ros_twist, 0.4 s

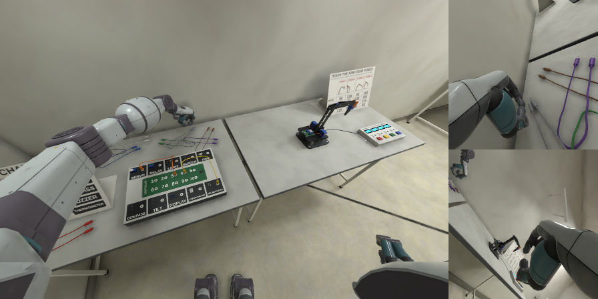R 191 -482 199, 71 -42 -56, 68 23 69, 5, tips 24 40 133, 26 77 136, 9 54 93. L 913 247 54, 6 6 -100, -73 68 0, 0, tips 24 -48 133, 28 -65 135, 9 -54 86. Base. Head 0 51. Camera 133 0 741, 63 0 -78, 0 -100 0

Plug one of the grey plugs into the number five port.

right_twist: {linear: {x: 0.000, y: 0.000, z: 0.000}, angular: {x: 0.00, y: 0.00, z: 0.00}}
right_gripper: {position: 0.005}
right_thumb: {thumb_x: 0.000, thumb_y: 0.000, thumb_z: 0.000}
right_index: {index_x: 0.000, index_y: 0.000, index_z: 0.000}
right_middle: {middle_x: 0.000, middle_y: 0.000, middle_z: 0.000}
left_twist: {linear: {x: 0.004, y: 0.010, z: -0.074}, angular: {x: 0.01, y: 0.00, z: 0.11}}
left_gripper: {position: 0.000}
left_thumb: {thumb_x: 0.000, thumb_y: 0.000, thumb_z: 0.000}
left_index: {index_x: 0.000, index_y: 0.000, index_z: 0.000}
left_middle: {middle_x: 0.000, middle_y: 0.000, middle_z: 0.000}
cmd_vel: {linear: {x: 0.000, y: 0.000}, angular: {z: 0.000}}
head: {pan: 0.00, tilt: 0.00}
